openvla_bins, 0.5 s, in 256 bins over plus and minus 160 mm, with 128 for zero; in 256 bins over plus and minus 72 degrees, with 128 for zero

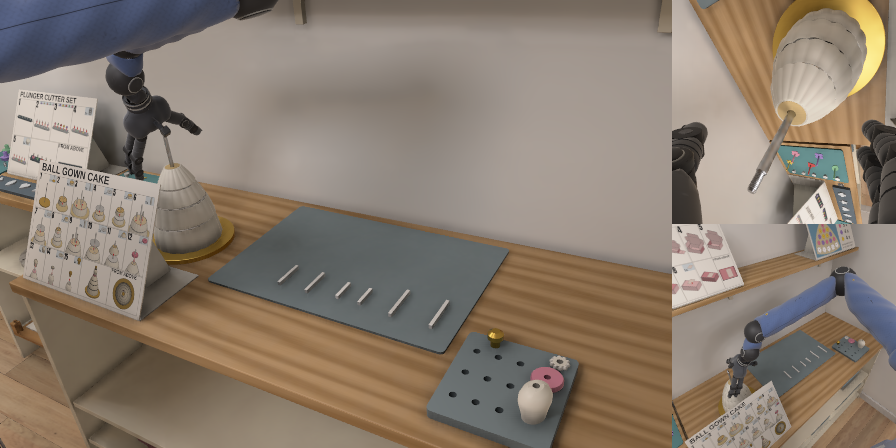R -418 -182 1484, 7 47 88, -74 62 -27, 152, tips 0 -91 177, 15 90 178, -15 90 178. Base. Camera 788, -10 -87 -49

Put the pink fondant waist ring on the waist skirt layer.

151 131 103 128 129 129 221 128 140 128 128 115 129 128 117 128 128 128 128
